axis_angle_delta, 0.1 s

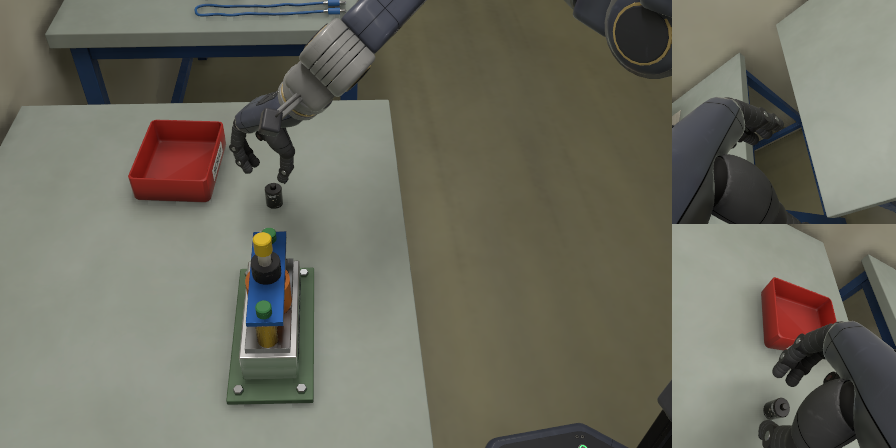R 513 -373 138, -1 0 -100, 75 -67 -1, 40, tips 15 20 124, 23 74 125, 6 74 125, -10 40 66, -21 39 60. L 413 302 276, 0 0 -100, -100 0 0, 96, tips 15 12 123, 21 -106 124, 4 -106 125, -13 -107 122, -28 -104 102. Base. Camera 540 358 760, -12 -69 -71, -98 18 -1

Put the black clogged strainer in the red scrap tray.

right position: -0.5 -4.3 -2.9; rotation: -0.01 -0.04 1.00 12.5; gripper: 4.0; thumb: 0.0 0.0 0.0; index: 0.0 0.0 0.0; middle: 0.0 0.0 0.0; ring: 0.0 0.0 0.0; little: 0.1 0.0 0.0
left position: 0.0 0.0 0.0
base: 0.0 0.0 0.0
